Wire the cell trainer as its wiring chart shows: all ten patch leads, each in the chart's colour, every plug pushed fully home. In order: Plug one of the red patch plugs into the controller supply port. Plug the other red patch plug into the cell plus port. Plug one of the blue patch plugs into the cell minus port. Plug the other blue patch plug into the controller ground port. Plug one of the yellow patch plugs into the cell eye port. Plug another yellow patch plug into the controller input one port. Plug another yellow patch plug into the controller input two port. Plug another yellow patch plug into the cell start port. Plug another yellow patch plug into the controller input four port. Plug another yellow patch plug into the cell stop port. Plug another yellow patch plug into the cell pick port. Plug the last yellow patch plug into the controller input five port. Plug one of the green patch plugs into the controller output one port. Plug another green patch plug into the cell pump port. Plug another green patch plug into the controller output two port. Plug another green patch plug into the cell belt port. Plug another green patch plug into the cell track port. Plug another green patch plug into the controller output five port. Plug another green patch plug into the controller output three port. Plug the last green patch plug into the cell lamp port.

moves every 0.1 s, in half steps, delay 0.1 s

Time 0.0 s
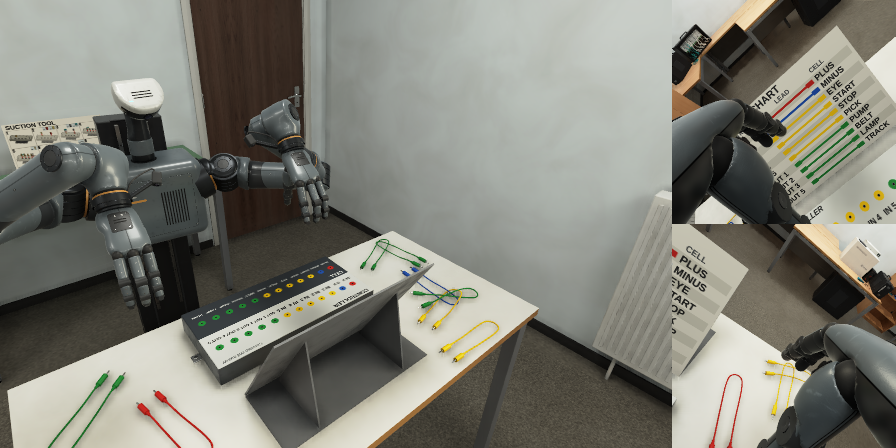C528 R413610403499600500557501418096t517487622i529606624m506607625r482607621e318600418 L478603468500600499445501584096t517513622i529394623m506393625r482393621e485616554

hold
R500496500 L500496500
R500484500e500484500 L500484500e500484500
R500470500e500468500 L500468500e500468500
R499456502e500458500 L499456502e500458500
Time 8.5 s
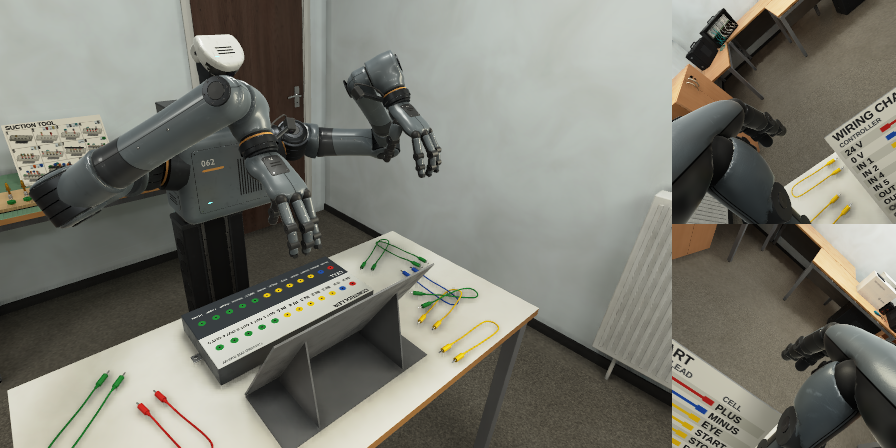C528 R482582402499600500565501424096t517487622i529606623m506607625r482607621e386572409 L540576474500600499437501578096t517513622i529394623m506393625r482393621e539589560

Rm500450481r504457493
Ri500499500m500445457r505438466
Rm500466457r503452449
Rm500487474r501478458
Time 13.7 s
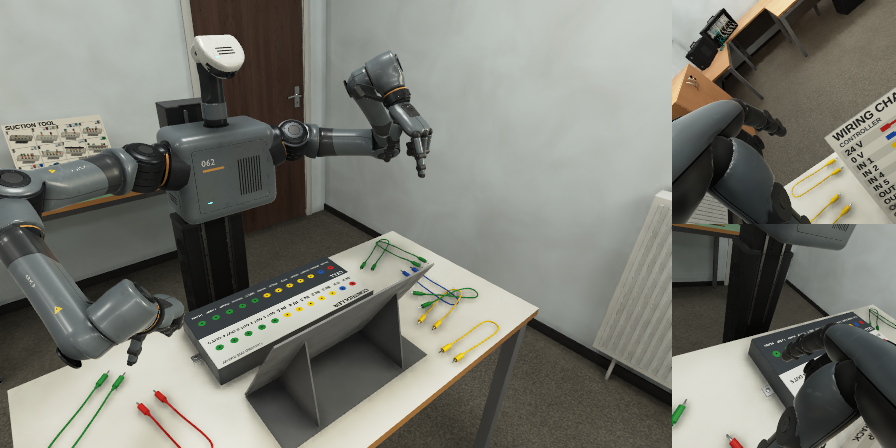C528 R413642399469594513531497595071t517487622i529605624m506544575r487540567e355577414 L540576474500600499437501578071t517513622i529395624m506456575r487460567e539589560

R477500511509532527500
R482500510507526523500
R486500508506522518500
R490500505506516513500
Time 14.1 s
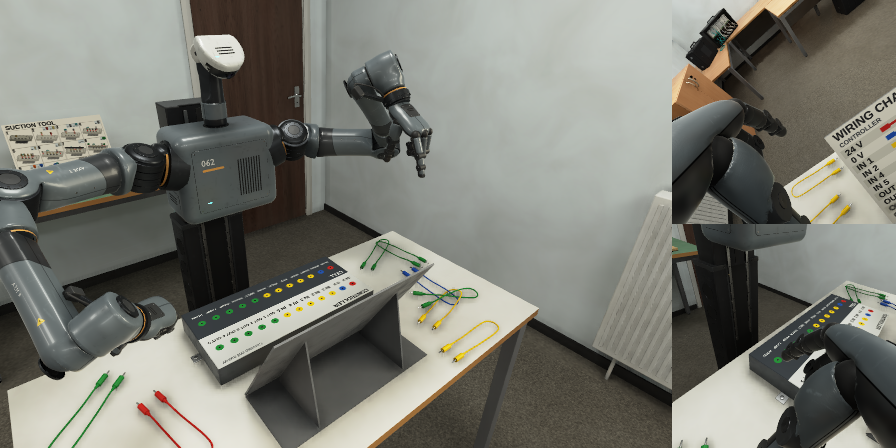C528 R408641402456586528553499585071t517487622i529605624m506544575r487540567e353577415 L540576474500600499437501578071t517513622i529395624m506456575r487460567e539589560

R493500503504510509500
hold
R500500500500502500500
hold
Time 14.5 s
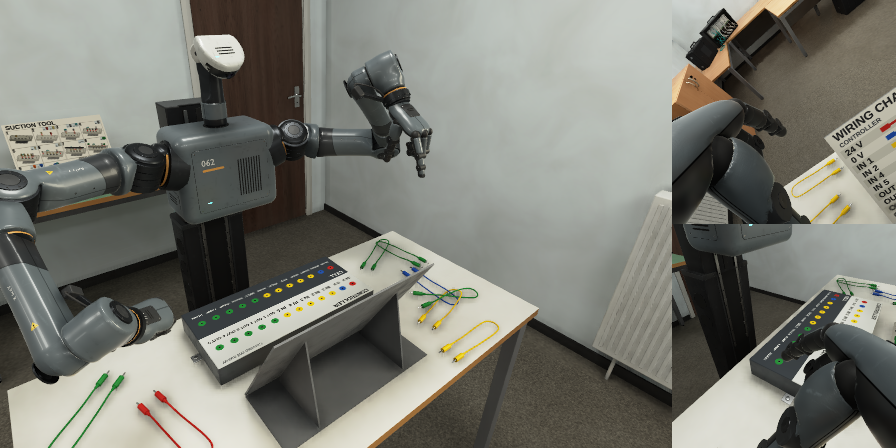C528 R406641402454582533558501581071t517487622i529605624m506544575r487540567e352577415 L540576474500600499437501578071t517513622i529395624m506456575r487460567e539589560

hold
R504516498t500505501i500495501e510500495
R509536494t500507502i499492502
R515552488t500510501i499491501
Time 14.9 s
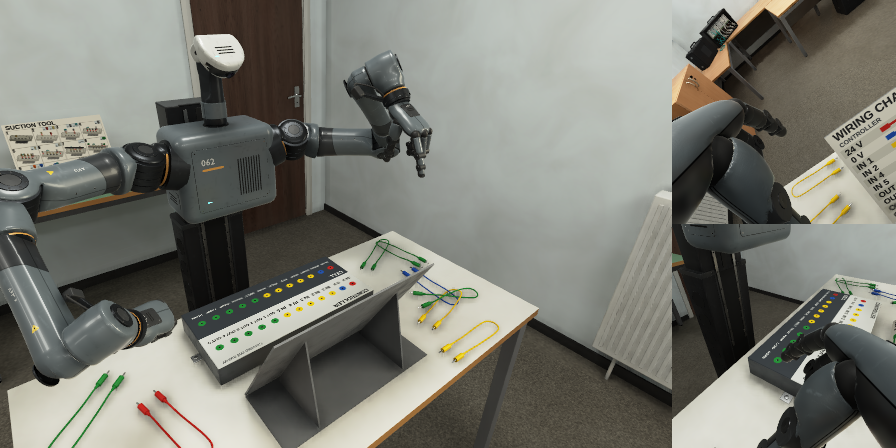C528 R407644402454583533558500581067t517490623i529602624m506544575r487540567e353577415 L540576474500600499437501578071t517513622i529395624m506456575r487460567e539589560

R517562487t500507502i500494502
R518564485t500517502i499485502m500500498r500500498
R518562485t500503500i500497500m500499500r500499500
R518562485t500505499i500495499m500500501r500500501
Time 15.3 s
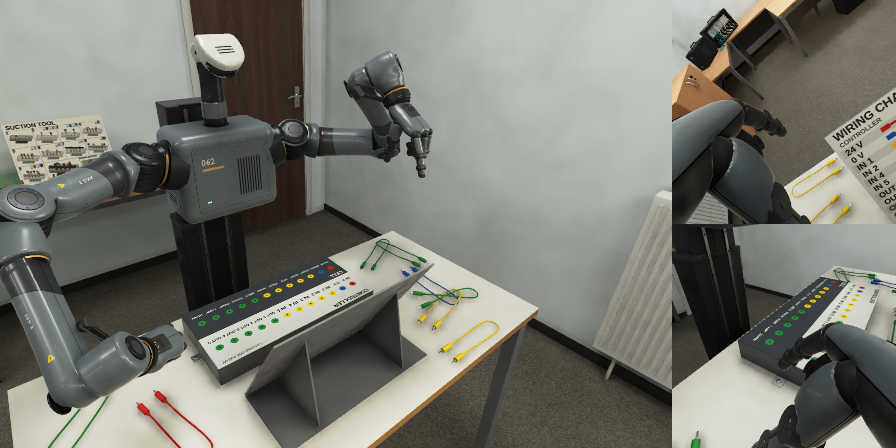C528 R411657399454582533558500581046t517504625i527589627m506544574r487540566e360584412 L540576474500600499437501578071t517513622i529395624m506456575r487460567e539589560

R518562485t500503498i500497498m500500501r500500501
R516558486t500507499i499493499
R512548488t500509499i499490499
R510536492t500510500i499488500
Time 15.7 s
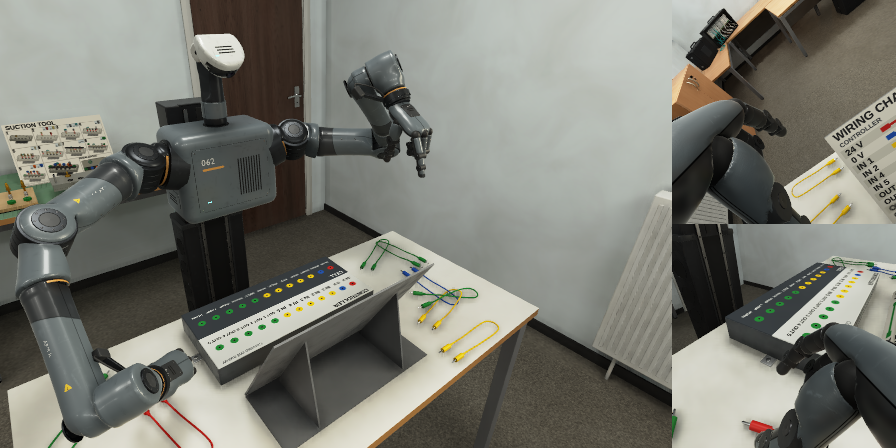C528 R414670396454582533558500581038t517509624i527583625m506544575r487540567e368592410 L540576474500600499437501578071t517513622i529395624m506456575r487460567e539589560

R508524495t500510500i499489500
R504514498t500508500i500496500
Rt500501500i500496500
Rt501511498i499485496m500500498r500500498
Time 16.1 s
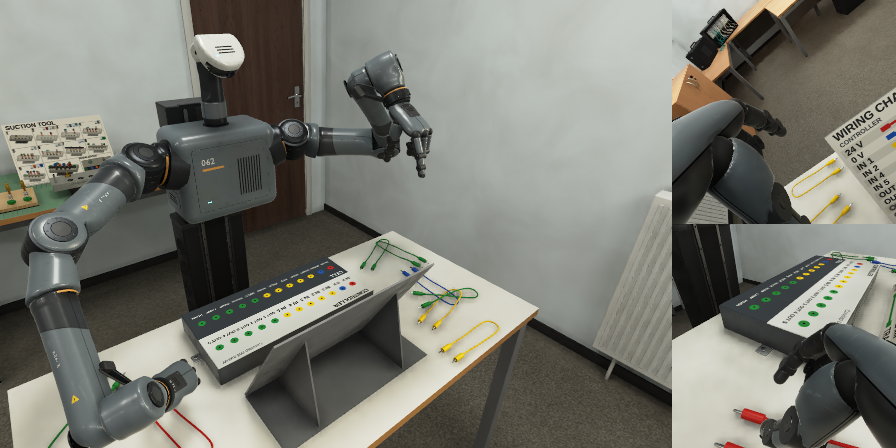C528 R416675395454582533558500581022t517520624i526573625m506544575r487540567e372597410 L540576474500600499437501578071t517513622i529395624m506456575r487460567e539589560

Rt500501500i500499500m500501500r500500499
Rt500506499i500496499m500500499
R500500500498504503500t499498501i500507502m500500501r500500501
R499502502498508508500t499499501i500503501
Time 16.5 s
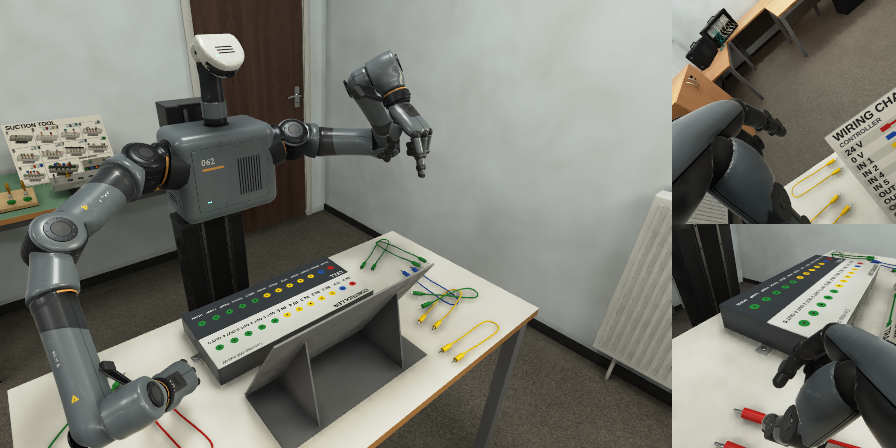C528 R416675395454582533559501581014t517524623i525566624m506544574r487540566e372597410 L540576474500600499437501578071t517513622i529395624m506456575r487460567e539589560

R498506503498510511500t500501500i500499500
R497510505498512511500t500501500i500500501
R494514506497514512500i500500501
R491518506497516512500i500501500
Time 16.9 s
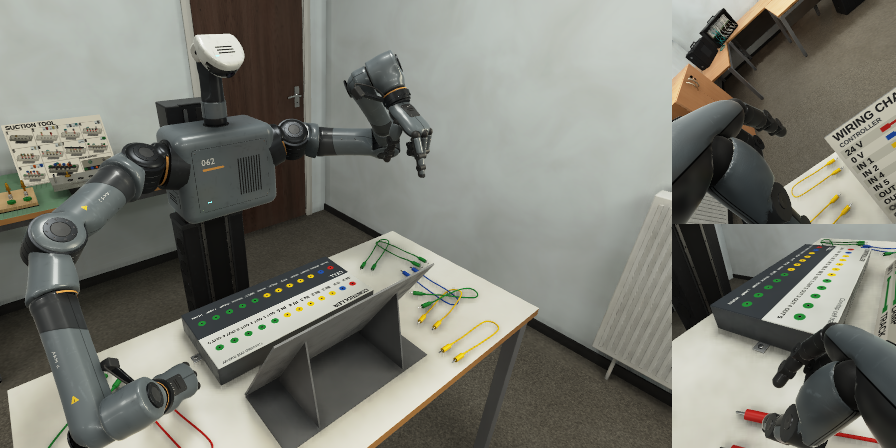C528 R415676396450579535565507576015t517524623i525568625m506544575r487540566e371597410 L540576474500600499437501578071t517513622i529395624m506456575r487460567e539589560

R489522507497516512500t500501500i500499499
R489524507495514511500
R488526509498510508500t500504499i499495499
R488528509500506504500t500502500i500499500
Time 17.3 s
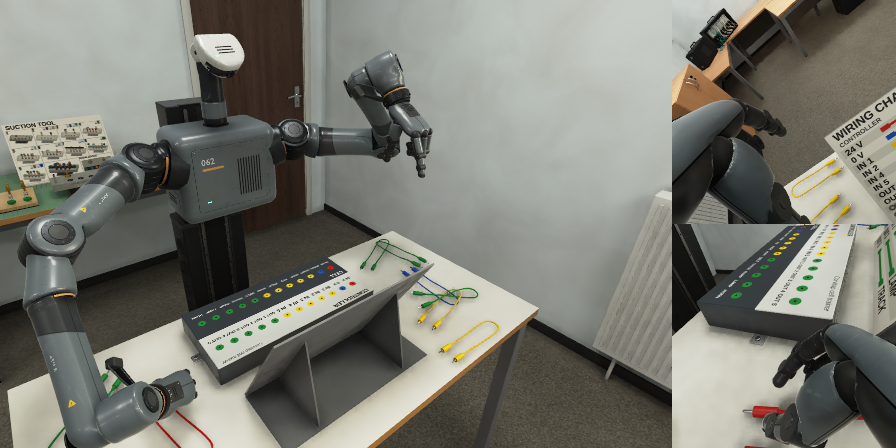C528 R413681397447576539572515568014t517525623i525568624m506544575r487540566e370598410 L540576474500600499437501578071t517513622i529395624m506456575r487460567e539589560

R490526505t500505499i500497499
R493520503t501512497i499490497m500500497r500500497
Rt500501500i500499500m500499500r500500501
R499502502t501505499i500495499m500500498r500500499
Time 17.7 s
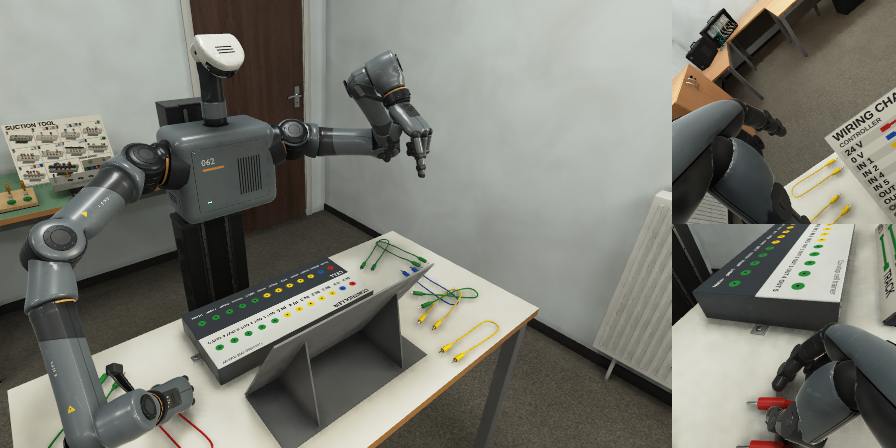C528 R411686398447575540573516567002t517533622i525560623m506544573r487540565e369600411 L540576474500600499437501578071t517513622i529395624m506456575r487460567e539589560

Rt499493502i500507502m500500502r500500502
hold
Rt499498502i500503502r500500501
Rt500504501i500498501
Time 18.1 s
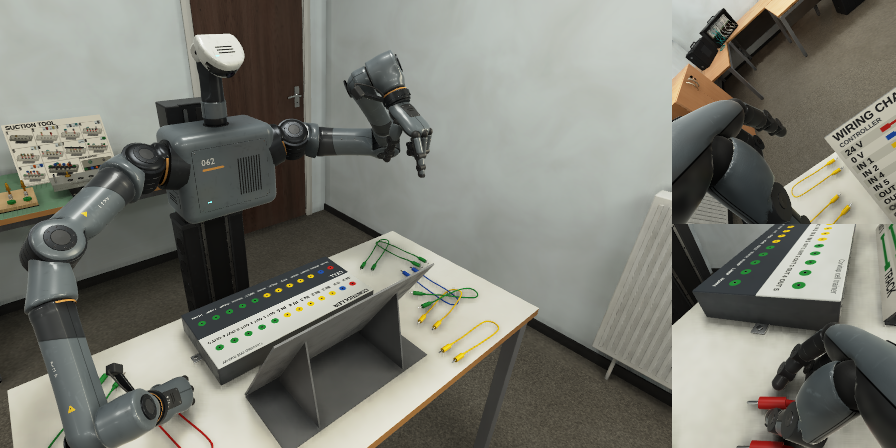C528 R411686398447575540573516567010t517528623i525565624m506544575r487540567e369600411 L540576474500600499437501578071t517513622i529395624m506456575r487460567e539589560

Rt500506500i499496500
Rt500507500i499494500
Rt500506500i499494500
Rt500505500i499495500
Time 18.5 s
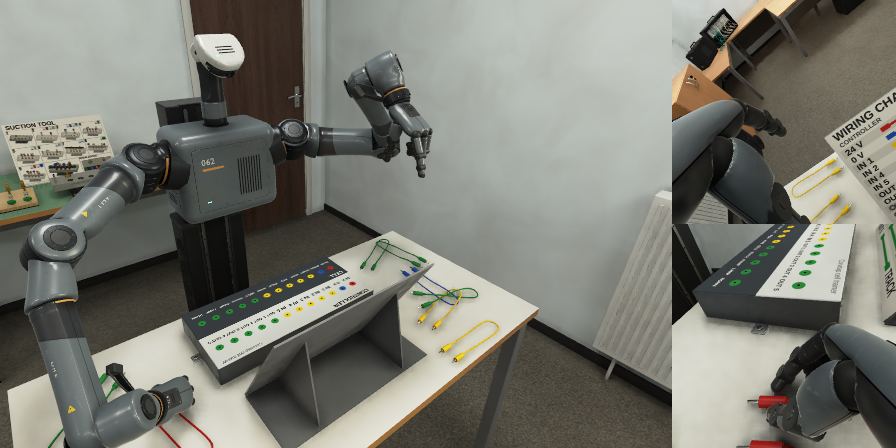C528 R411686398447575540573516567001t517535624i525560625m506544575r487540567e369600411 L540576474500600499437501578071t517513622i529395624m506456575r487460567e539589560

Rt500502500i499495500
Rt501512496i499488496m500500498r500500499
Rt503523490i498478489m500500497r500500497
Rt505533483i498470482
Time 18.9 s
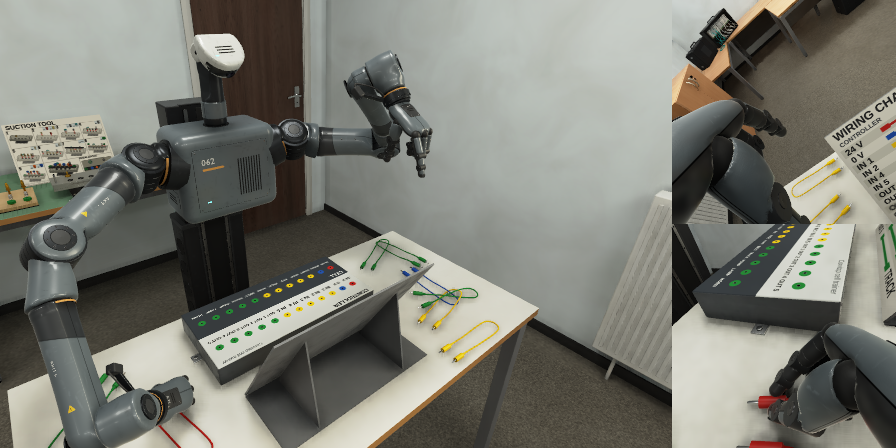C528 R411686398447575540573516567000t516537624i524556625m506544574r487540566e369600411 L540576474500600499437501578071t517513622i529395624m506456575r487460567e539589560

Rm500500497r500500497
Rt507530484i498472482m500500497r500500497
Rm500500497r500500497
Rt508525487m500500497r500500497
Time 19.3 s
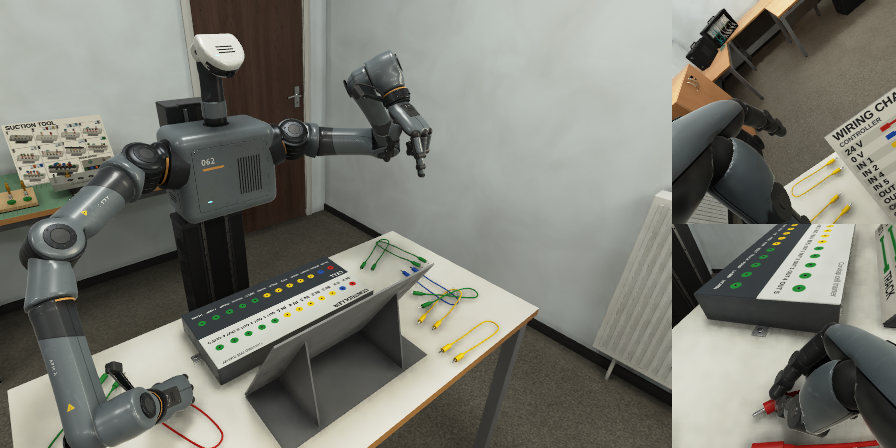C528 R411685398447575540573516567000t513548619i524547621m506544570r487540562e369600411 L540576475500600499437501578071t517513622i529395624m506456575r487460567e539589560

Rt507515492i499487492m500500497r500500497
Rt507515492m500500497
Rt504489507i501513508m500499506r500500507
Ri501511508
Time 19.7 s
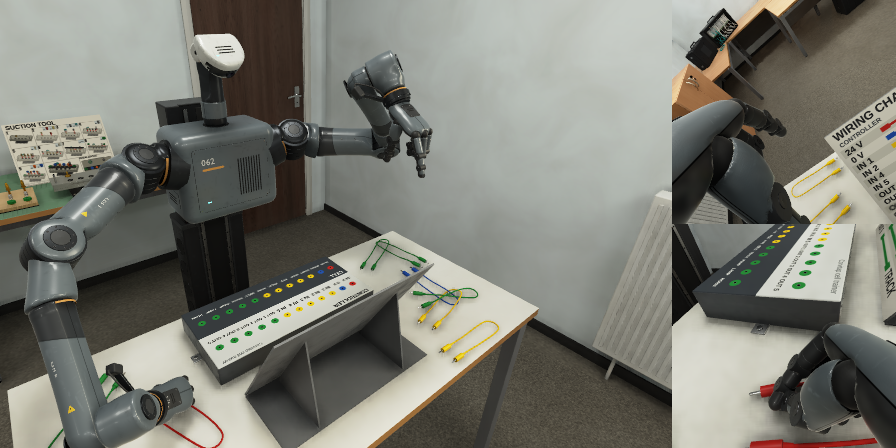C528 R411686398447575540573516567000t513553617i523541618m506545568r487540559e369600411 L540576474500600499437501578071t517513622i529395624m506456575r487460567e539589560

R500492500i501508505
R498486499t505499501i500498499m500500501r500500501
R500474500t507514494i499484492m500500498r500500497
R500466500t509525485i498474483m500500497
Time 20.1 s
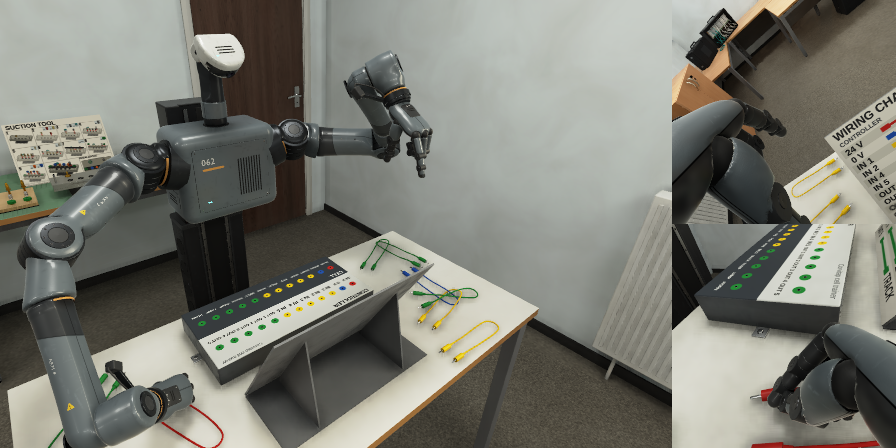C528 R411684398447575540573516567000t513549621i523544622m506544574r487540566e368599411 L540576474500600499437501578071t517513622i529395624m506456575r487460567e539589560

R500468500t509525485i498475483m500500497r500500497
R502474501t508522487i498479485m500500497r500500497
R500482500t509522488i499480486m500500497r500500497
R500488500t509521488m500500497r500500497e498486499
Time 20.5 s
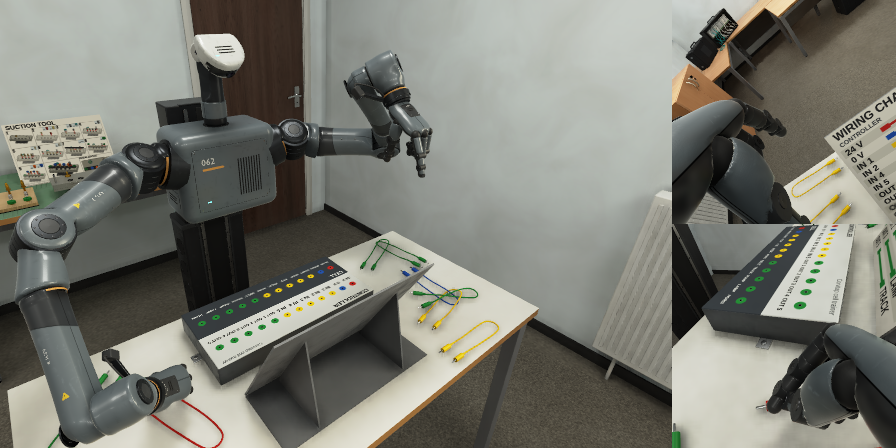C528 R411678399447575540573516567000t512553619i523538619m506546572r487540562e366595411 L540576475500600499437501578071t517513622i529395624m506456575r487460567e539589560

Ri499482487m500500497r500500497
Rm500500497
Rm500500497r500501498
Rm500500497
R500500500m500500498r500501499
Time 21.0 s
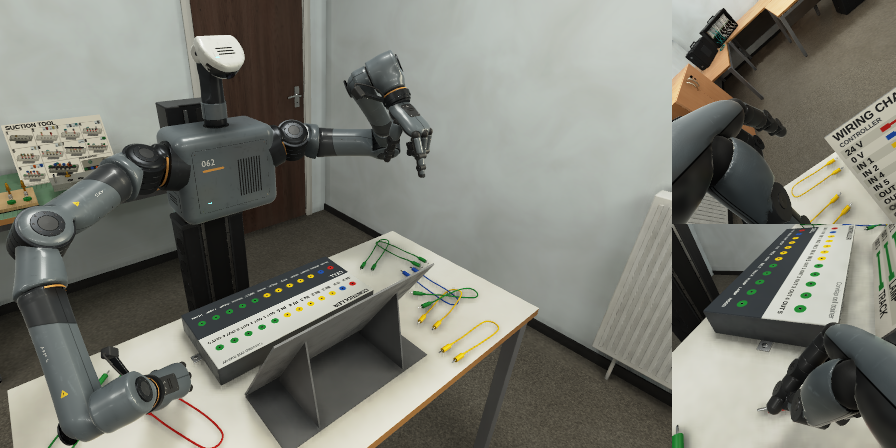C528 R411676399447575540573516567000t512554618i523537619m506547569r487541558e366594410 L540576474500600499437501578071t517513622i529395624m506456575r487460567e539589560

R505500496t506510495i499493495m500499500r500500501
R513502494t504497501i501506502m500497503r500499505
R520502491t504481505i502521506m500496505r500499508
R523502489t503475505i502522505m500498505r500499507
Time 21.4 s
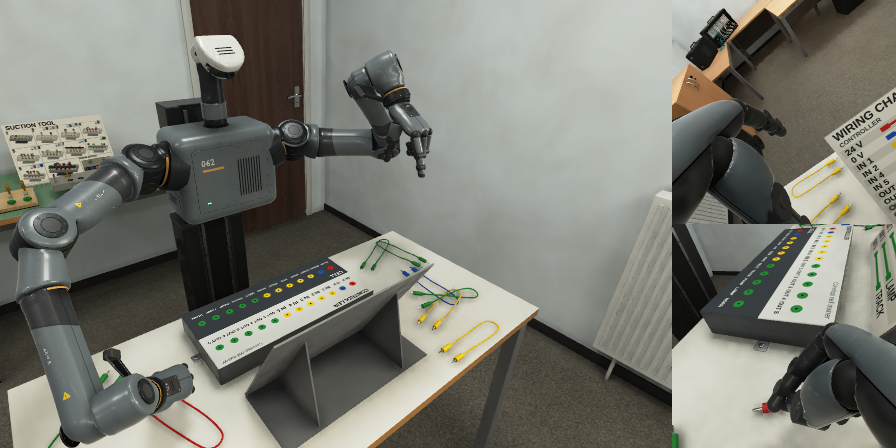C528 R413677398447575540573516567000t512552619i523540619m506546570r487540561e367594410 L540576474500600499437501578071t517513622i529395624m506456575r487460567e539589560

R522504490t503474505i502527506m500499504
R518504490t504478504i502523505r500500502
R512502491
R509502496t501497500
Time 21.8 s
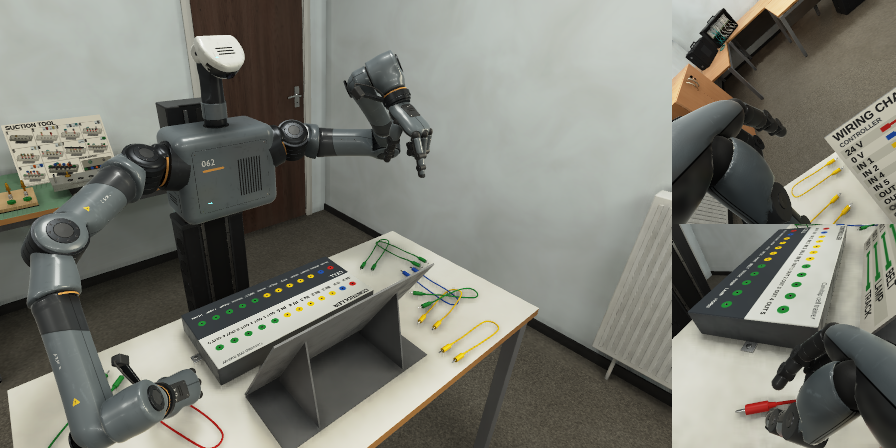C528 R417677395447575540573516567013t516526624i525566625m506544575r487540566e372597410 L540576474500600499437501578071t517513622i529395624m506456575r487460567e539589560

Rt501499500
hold
R500500500
hold
R499500502
R498502508499496502500
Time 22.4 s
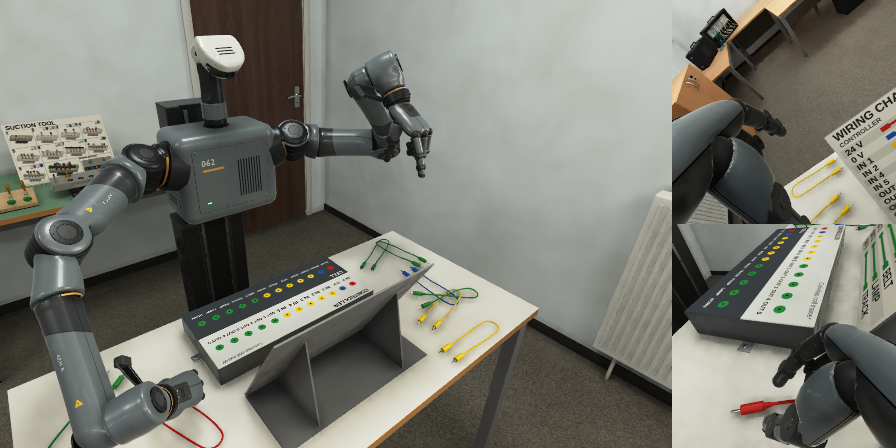C528 R418678395447575540573516567015t517524624i525568625m506544575r487540567e374598410 L540576474500600499437501578071t517513622i529395624m506456575r487460567e539589560

R494504513499492502500
R490508517500488500500
R487512520500484500500
R486520522500482500500
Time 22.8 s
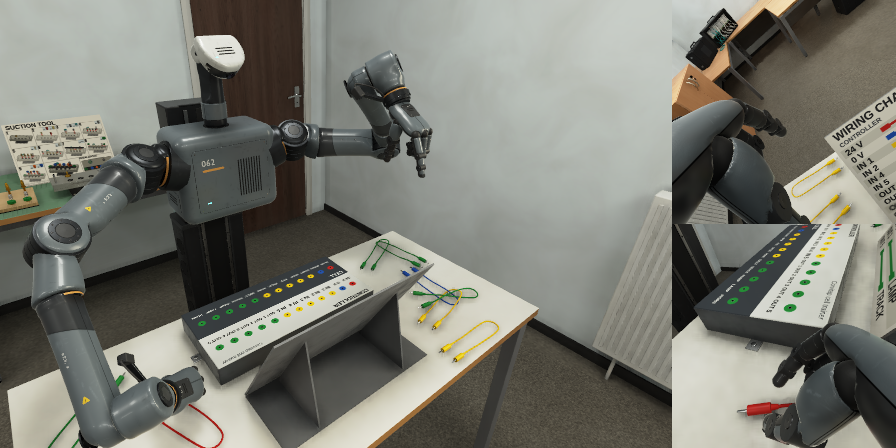C528 R416679398444575536568516572015t517524624i525568625m506544575r487540567e373597409 L540576474500600499437501578071t517513622i529395624m506456575r487460567e539589560

R489524521500482500500
R488526516502486501500
R489522510502492501500
R491520506
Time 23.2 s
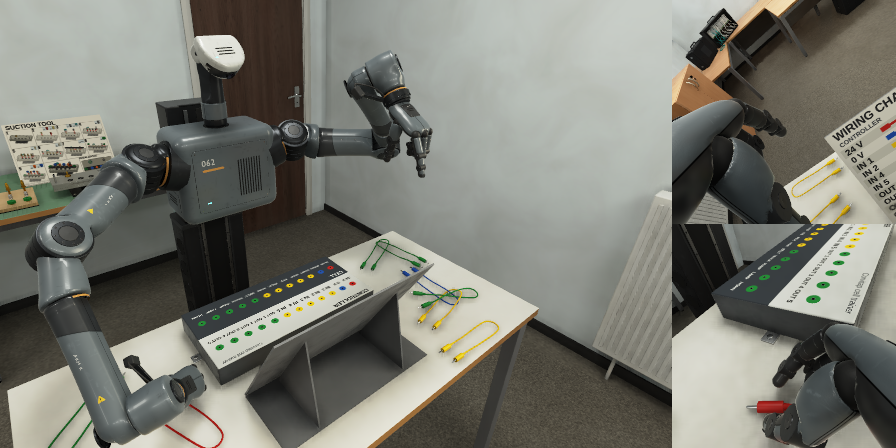C528 R414684402440574530559516579015t517524624i525568625m506544575r487540567e374598410 L540576474500600499437501578071t517513622i529395624m506456575r487460567e539589560

R493516503
R494510501
hold
hold
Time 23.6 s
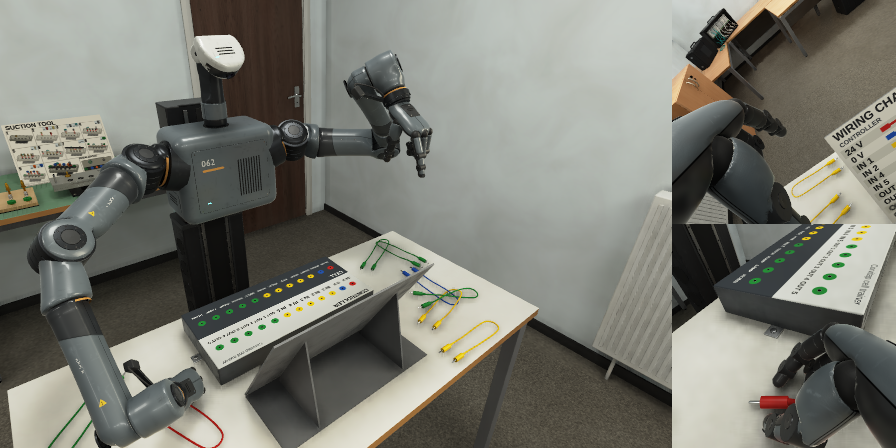C528 R412687402440574529559516580015t517524624i525568625m506544575r487540567e374600410 L540576474500600499437501578071t517513622i529395624m506456575r487460567e539589560

R499502502494500501500t500505500i500495500
R499504502489500503500
R500504500491500504500t500505500i500495500
Rt500504500i500495500
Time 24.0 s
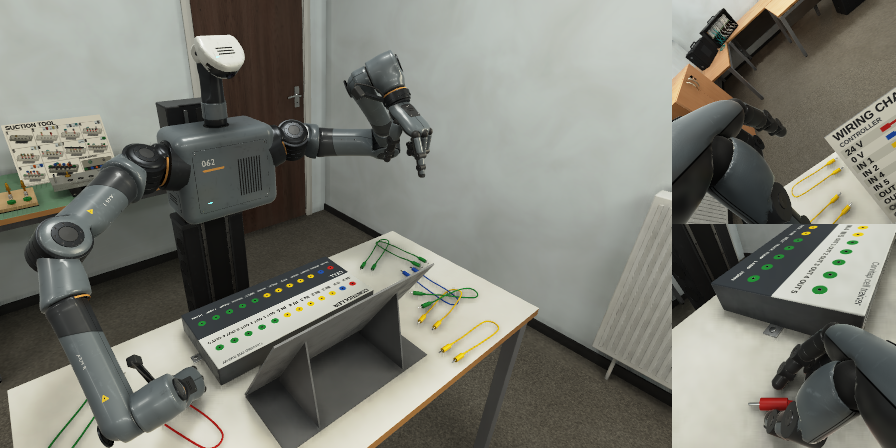C528 R413686403439575526558520579010t517528624i525565625m506544575r487540567e373599410 L540576475500600499437501578071t517513622i529395624m506456575r487460567e539589560

Rt500504500i500495500
Rt500504500i500495500
R497504498t500504500i500494500
Rt500504500i500495500
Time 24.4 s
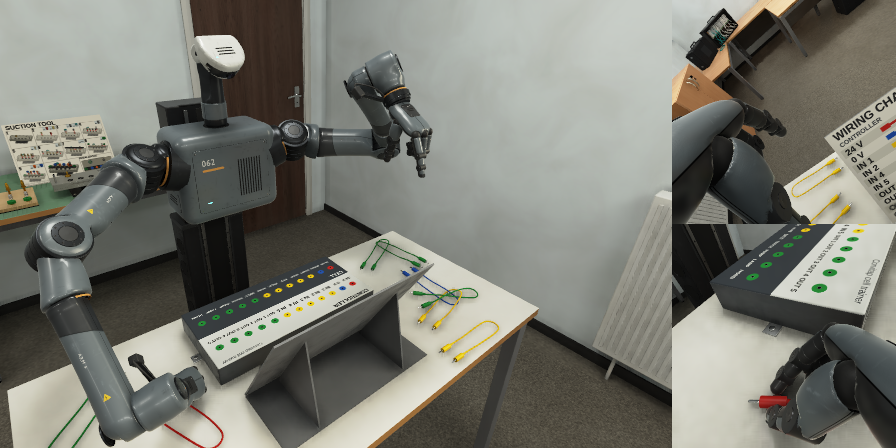C528 R413687403438574526558521579002t517533624i525559625m506544575r487540567e373598410 L540576475500600499437501578071t517513622i529395624m506456575r487460567e539589560

Rt500502500i500498500
R498498499t501504499i500496498m500500499r500500499
R498492499t501508498i500492497m500500497r500500497
R500484500t501507497i500493497
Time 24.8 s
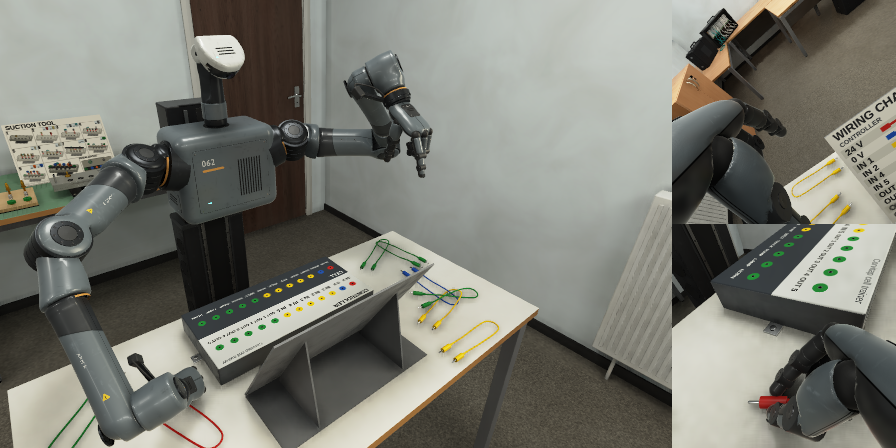C528 R412686402438574525558521579000t517534624i524556625m506544575r487540566e373598410 L540576474500600499437501578071t517513622i529395624m506456575r487460567e539589560

R499478502t500504499i500497499m500500497r500500497
R499476502m500500497r500500497
R500478500i500499500m500500497
R501480498t500498501i500502501m500500504r500500504
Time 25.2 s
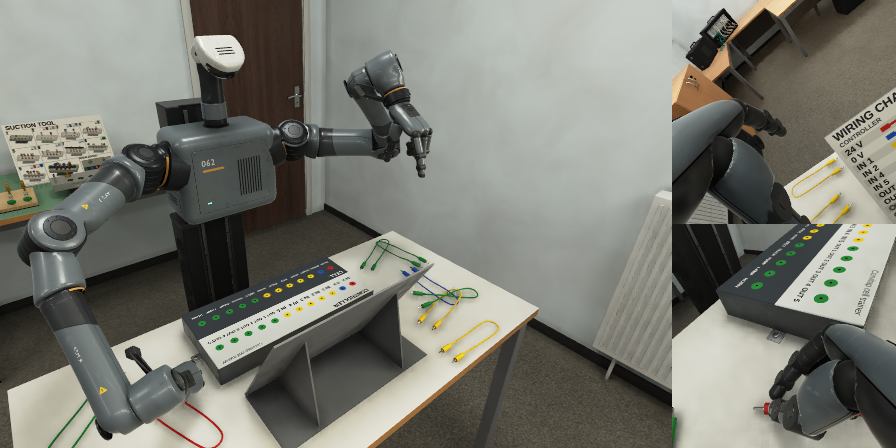C528 R412682403438575525558521579000t517539623i524552623m506544570r487540562e371595410 L540576474500600499437501578071t517513622i529395624m506456575r487460567e539589560

R501482498t500502501i500499502
R500486500
R500490500t500504500i500497500
Rt500503499i500494498
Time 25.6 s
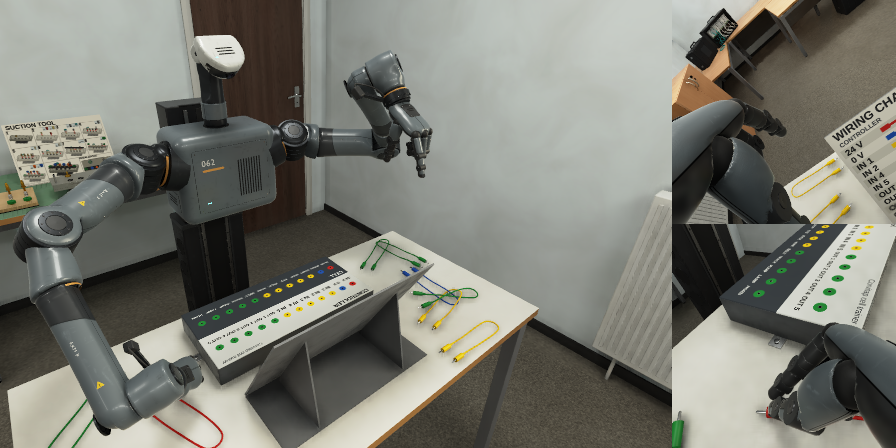C528 R412678402438575525558521579000t517539624i524553626m506544575r487540566e370593409 L540576474500600499437501578071t517513622i529395624m506456575r487460567e539589560

Rt500506498i499493497m500500498r500500498
Rm500500497r500500497
Rt501507498m500500497r500500497
Rt501505499i500499500r500501498
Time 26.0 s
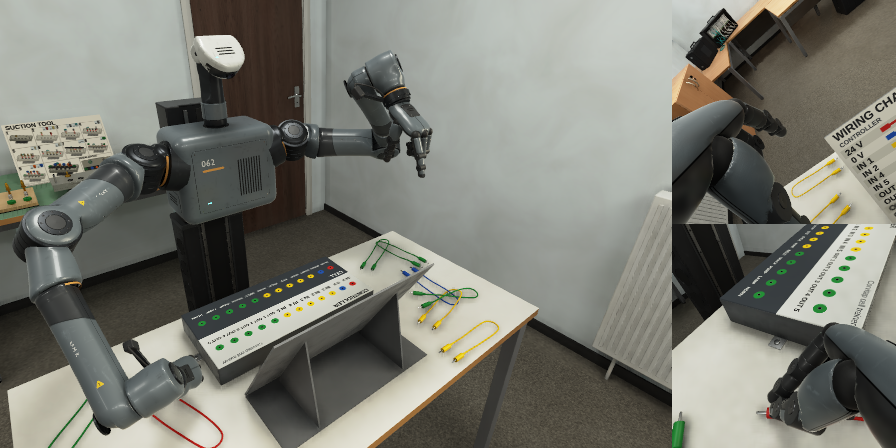C528 R412678402438574525558521579000t516539624i524548624m506544573r487540564e370593409 L540576474500600499437501578071t517513622i529395624m506456575r487460567e539589560

Rt501504499i500501500r500501500
Rt502505499i500499500m500500501r500500502
Rt502507498i500496498m500499500r500500501
Rr500500499
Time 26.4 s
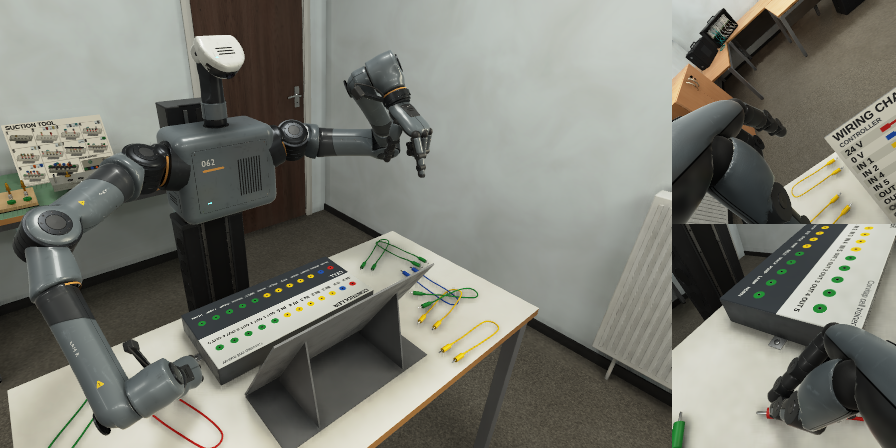C528 R412678402438574525558521579000t516540624i524550625m506544572r487541564e370593409 L540576474500600499437501578071t517513622i529395624m506456575r487460567e539589560

Rt501509497i499492497m500500498r500500498
R500502500i499493498m500500498r500500498
R500508500t501500499i500500499m500501500r500500501
R499514502t501490500i501511500m500500503r500500503
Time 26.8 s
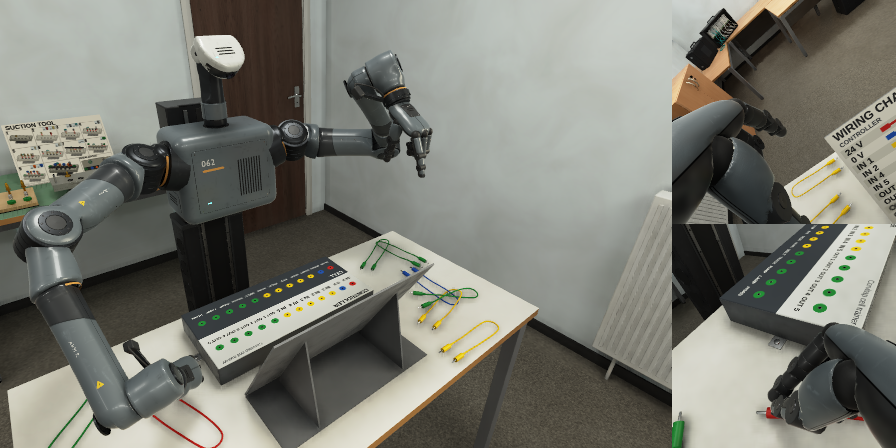C528 R412678402438574525558521579000t515541623i524550625m506544570r487541563e370593409 L540576474500600499437501578071t517513622i529395624m506456575r487460567e539589560

R499520502t502486500i502516500m500500504r500500504
R500522500
R499522502m500500502
R499520502
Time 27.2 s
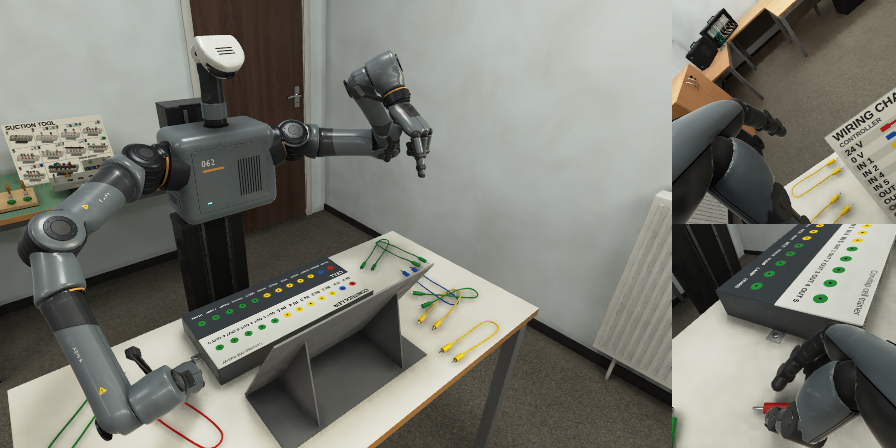C528 R412683402438574525558521579009t517528623i525564625m506544574r487541566e371595410 L540576474500600499437501578071t517513622i529395624m506456575r487460567e539589560

R499518502
R500516500
R500512500
R502506501
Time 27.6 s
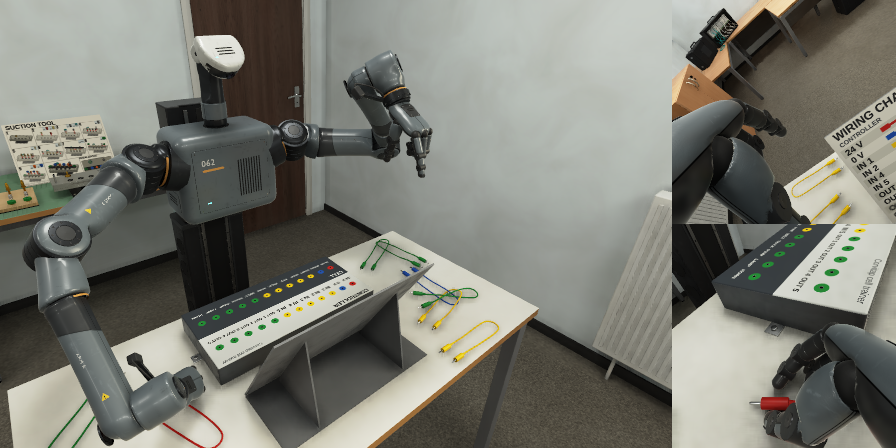C528 R412686403438574526558521579011t517527623i525566625m506544575r487541567e372598410 L540576474500600499437501578071t517513622i529395624m506456575r487460567e539589560

R500506500
Ri500502501
hold
Ri500503501
Rt500504500i500498500
Ri500496500
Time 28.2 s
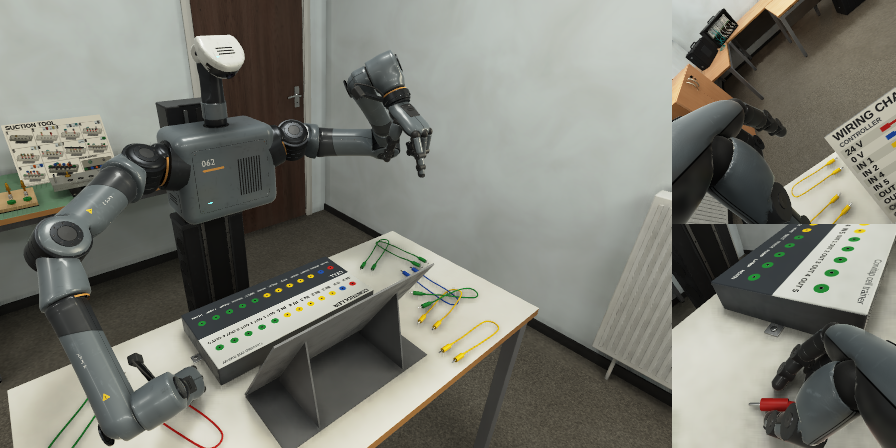C528 R412687403438574526558521579011t517527623i525564625m506544575r487541567e373598410 L540576475500600499437501578071t517513622i529395624m506456575r487460567e539589560

Rt500504500
Rt500503500i500496500
Rt500503500i500496500
Rt500503500i500496500
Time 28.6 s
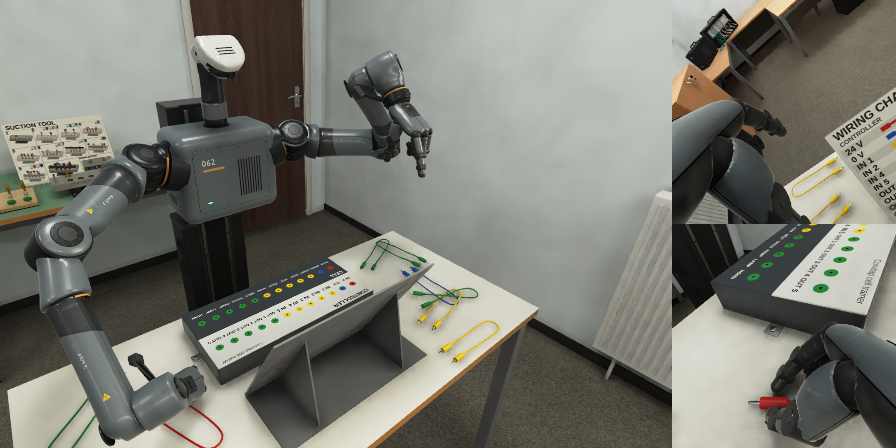C528 R413687403438574526558521579004t517531623i525560625m506544575r487541567e373598410 L540576475500600499437501578071t517513622i529395624m506456575r487460567e539589560

Rt500503500i500496500
Rt500503500i500496500
Rt500501500i500499500
Rt500505499i500495498m500500498r500500498
Rt500507498i499494497m500500497r500500497
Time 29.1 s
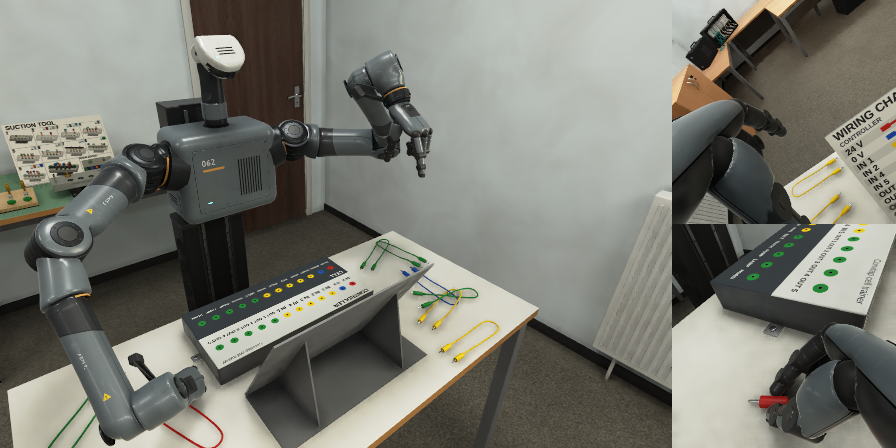C528 R413687403438574526558521579001t517533624i524557625m506544575r487541567e373598410 L540576475500600499437501578071t517513622i529395624m506456575r487460567e539589560

hold
R498504499t500508498i499493498m500500497r500500497
Rm500500497r500500497
Rm500500497
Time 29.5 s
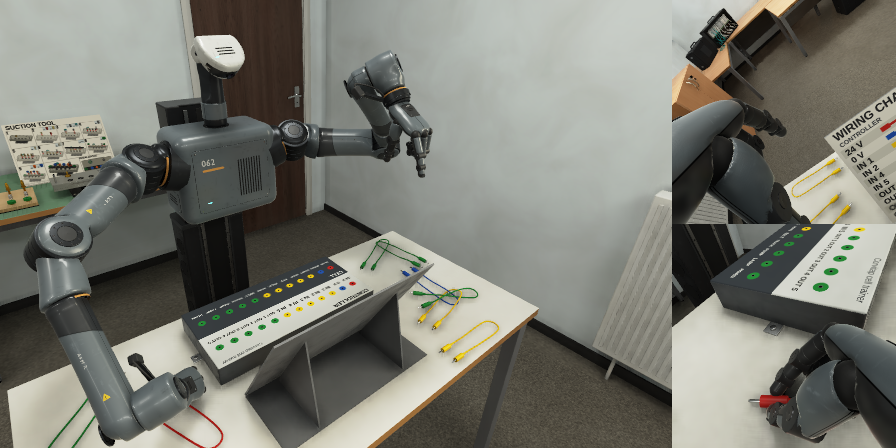C528 R412687403438574526558521578000t517534623i524556624m506544572r487541563e373598410 L540576475500600499437501578071t517513622i529395624m506456575r487460567e539589560

Rm500500497r500500497
hold
R498502499m500500497r500501497
R498494499
R498486499m500500497r500501498
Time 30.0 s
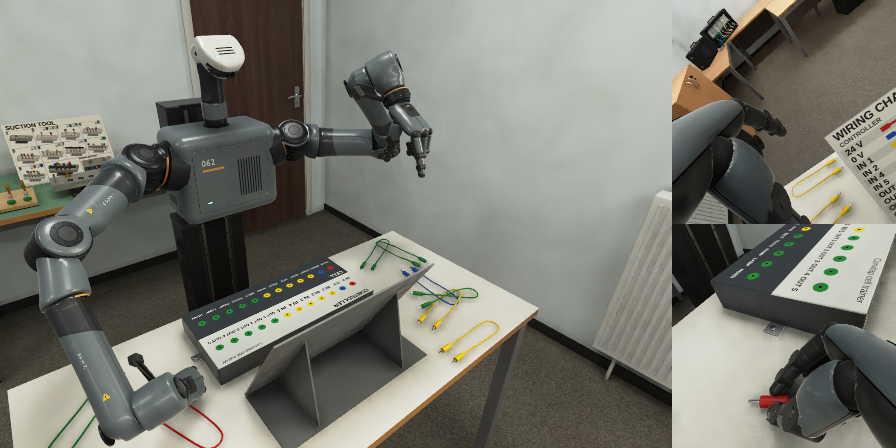C528 R412687403438574526558521578000t517535623i524556625m506544567r487541559e373598410 L540576475500600499437501578071t517513622i529395624m506456575r487460567e539589560

R500480500t502504499i500495498m500501498r500501499
R500476500t502503499i500497499m500501500r500500501
R502474501m500500502
R500476500m500499503r500499503
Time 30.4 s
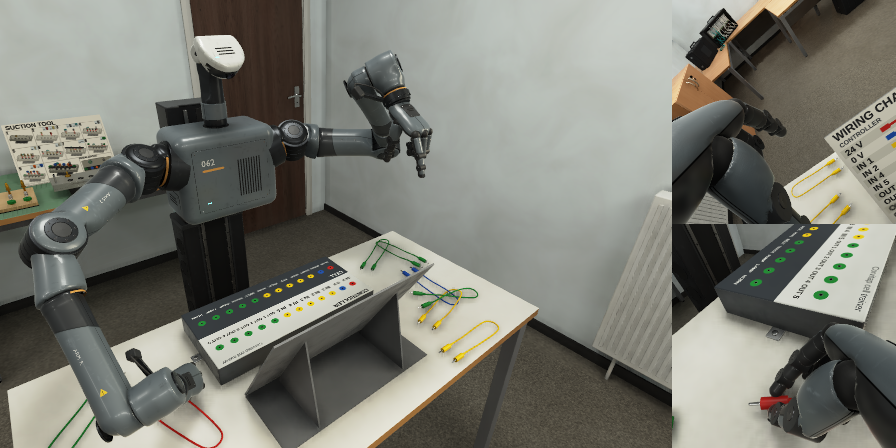C528 R412683403438575525558521579000t516534623i524556625m506545565r487542558e371596410 L540576474500600499437501578071t517513622i529395624m506456575r487460567e539589560

R500480500
R500484500
R500486500
R500490500i500498500m500500501
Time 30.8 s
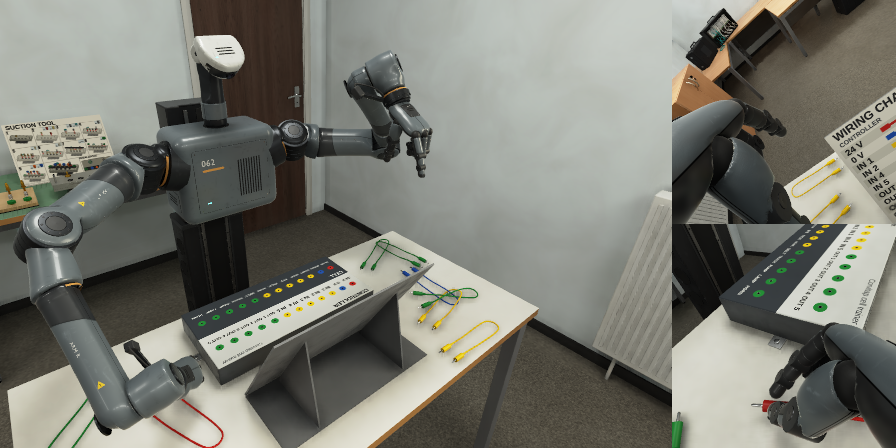C528 R412678403438575525558521579000t517537623i524554624m506544568r487541560e370593410 L540576474500600499437501578071t517513622i529395624m506456575r487460567e539589560

Rt499497501i500502501m500500507r500499506
Rt500501501i500498501m500500507
Ri500497501
Rt500504501r500500502
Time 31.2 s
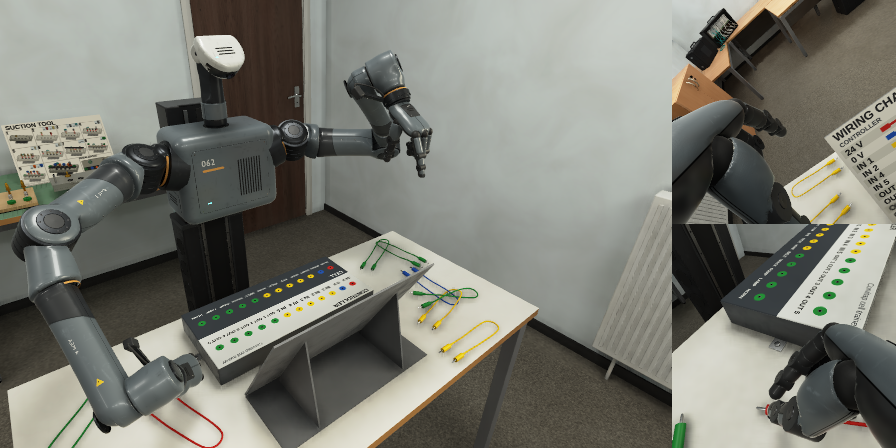C528 R413677403438575525558521579000t517536623i524554625m506543573r487540565e369593410 L540576474500600499437501578071t517513622i529395624m506456575r487460567e539589560

Ri500499500
Rt499493502i501512503
Rt499475502i503531503
Rt500463501i504542501
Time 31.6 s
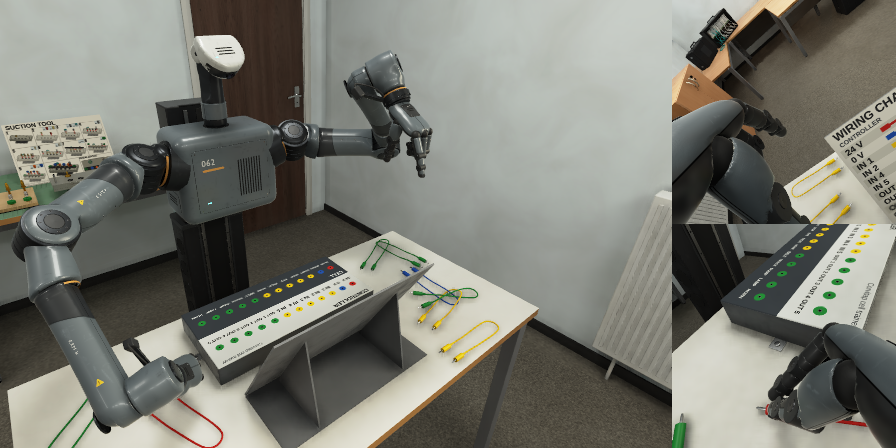C528 R412677403438574525558521579000t517538625i524554626m506544575r487540567e369593410 L540576474500600499437501578071t517513622i529395624m506456575r487460567e539589560

Rt501463498i504540497
Rt501471496
Rt500482496i501515496
hold
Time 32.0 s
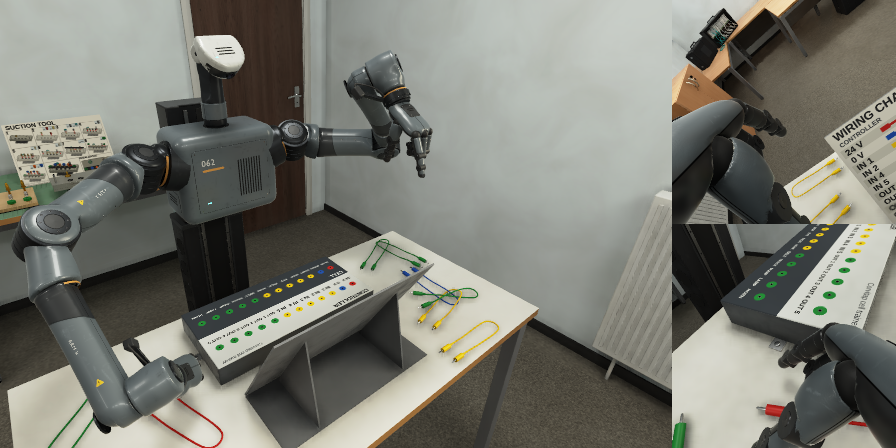C528 R412677403438574525558521579058t517496625i528599626m506544575r487540567e369593410 L540576474500600499437501578071t517513622i529395624m506456575r487460567e539589560

hold
hold
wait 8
Rt500503501i500499500
R500500500498500492500t500512502i499494501
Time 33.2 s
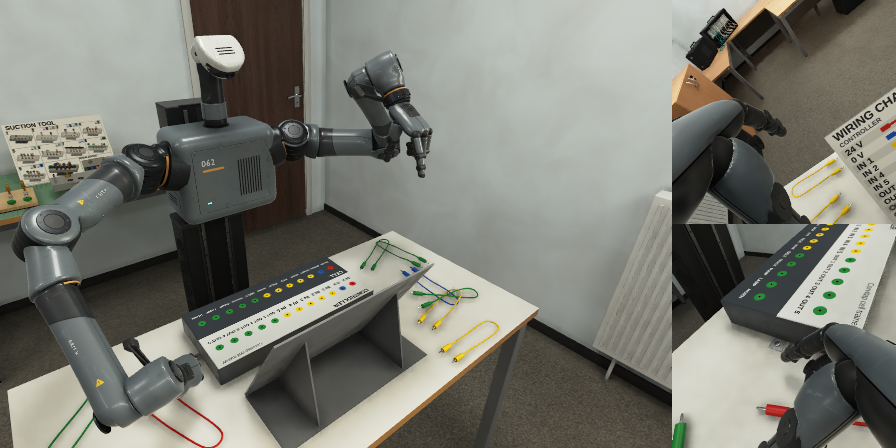C528 R412677403438574525558521579070t517487622i529604624m506544575r487540567e369593410 L540576474500600499437501578071t517513622i529395624m506456575r487460567e539589560

R500498500494500482500t500516500i499489500
R500498500490498475500t500515496i499491499
R502498501488498469500t500511491
R502500501489500468500t501512485i500494492
